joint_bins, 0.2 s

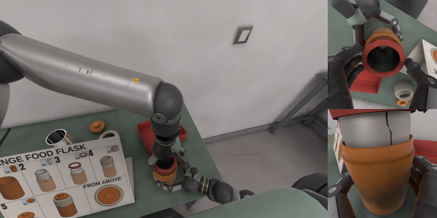R joints -43 31 -7 125 -27 15 99, 328 -77 63, 61 79 -8, 79 -61 0, 94, tips 0 -59 145, 23 52 147, 0 53 147, -23 53 147. L joints 112 -3 -102 117 -69 14 140, 327 -78 167, 0 0 -100, -34 94 0, 85, tips 0 54 145, 23 -46 147, 0 -48 147, -23 -46 147. Torso joints 730. Base. Camera 130 -22 657, 66 -17 -73, -25 -97 0

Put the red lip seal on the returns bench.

128 128 128 128 128 128 128 161 128 128 128 128 128 128 128 128 128 128 128 128 130 129 131 129 126 131 128 138 128 122 127 128 132 128 128 132 128 128 132 128 128 128 128 128
